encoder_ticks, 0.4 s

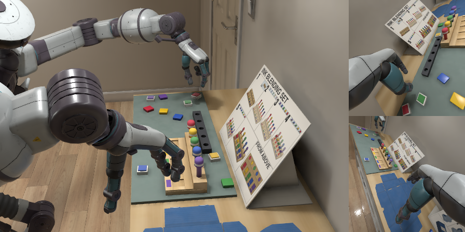R joints 88 112 -35 101 127 -74 -32, 499 -636 290, 0 0 -100, 87 50 0, 119, tips 21 -14 152, 30 130 154, 6 130 155. L joints 126 51 -79 95 94 -61 -5, 830 172 130, 4 -4 -100, -66 75 -6, 21, tips 22 -29 153, 22 -87 155, 8 -54 93. Torso joints 280. Base. Camera 443 -1235 763, 18 86 -48, 98 -22 -3
3051,3325,1655,3195,3492,1202,1683,119,21,-14,152,30,130,154,6,130,155,3477,2628,1153,3135,3116,1357,1994,21,22,-29,153,22,-87,155,8,-54,93,280,0,0,2048

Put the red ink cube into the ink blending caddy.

3050,3324,1655,3195,3491,1201,1683,119,21,-13,152,30,130,154,6,130,155,3430,2675,1160,3075,3153,1378,1877,21,21,-29,153,22,-87,154,8,-55,92,281,0,0,2048
